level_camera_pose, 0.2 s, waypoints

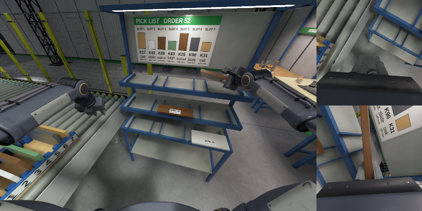R 391 254 598, 4 38 92, 36 -87 34, 18. L -319 382 432, -7 91 41, 99 0 17, 34. Base. Head 0 37. Camera 837, 0 61 80, 100 0 0
R598563399504538592536413534018 L420595358493591541599500517034 B500500500 E500500

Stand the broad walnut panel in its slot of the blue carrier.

R588558394510554583557428540000 L420595358493591542599501516034
